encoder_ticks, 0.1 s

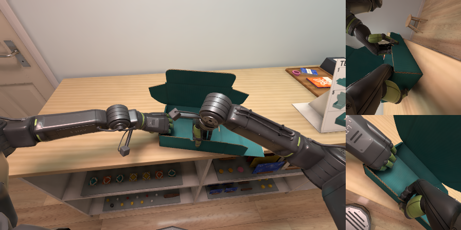R joints 65 20 -71 106 51 -97 64, 432 -9 903, -28 -6 -96, 94 19 -28, 0, tips 16 40 122, 22 54 124, 5 53 124, -12 50 121, -27 53 110. L joints 64 58 -84 115 -121 31 151, 486 139 877, 55 0 -84, -11 99 -7, 6, tips 15 -39 123, 21 -59 124, 4 -60 125, -13 -61 121, -29 -61 110. Torso joints 412. Base. Head 12 46. Camera 101 17 1382, 68 14 -72, 20 -98 0
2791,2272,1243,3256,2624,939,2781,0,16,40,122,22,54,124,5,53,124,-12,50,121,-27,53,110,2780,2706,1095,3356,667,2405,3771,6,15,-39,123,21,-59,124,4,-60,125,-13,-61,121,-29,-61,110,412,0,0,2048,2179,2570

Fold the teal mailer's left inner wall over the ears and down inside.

2789,2272,1242,3253,2625,942,2779,0,17,65,110,20,40,118,4,48,122,-12,48,120,-27,53,110,2774,2704,1094,3351,666,2401,3771,0,19,-56,116,21,-53,122,5,-55,123,-13,-60,121,-28,-59,109,411,0,0,2048,2178,2570
